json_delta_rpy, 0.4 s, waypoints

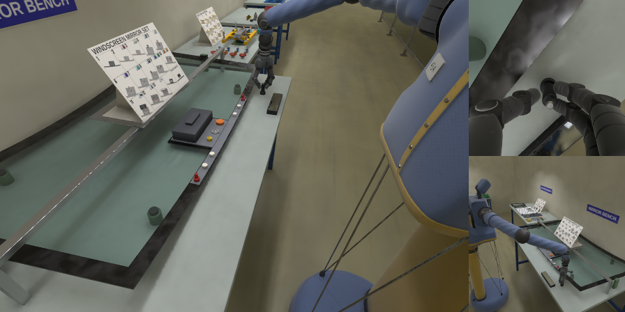R 597 -936 59, -1 0 -100, -83 -56 1, 18, tips 0 -21 176, 15 19 178, -15 19 178. Base. Camera 444 540 701, 17 -76 -63, -98 -22 0

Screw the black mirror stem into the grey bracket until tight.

{"arm": {"position": {"x": 0.4, "y": -0.3, "z": -0.7}, "grip": 0.00, "thumb": {"thumb_x": 0.0, "thumb_y": 1.5, "thumb_z": 0.0}, "index": {"index_x": 0.0, "index_y": -7.6, "index_z": 0.1}, "middle": {"middle_x": 0.0, "middle_y": -3.4, "middle_z": 0.2}}}
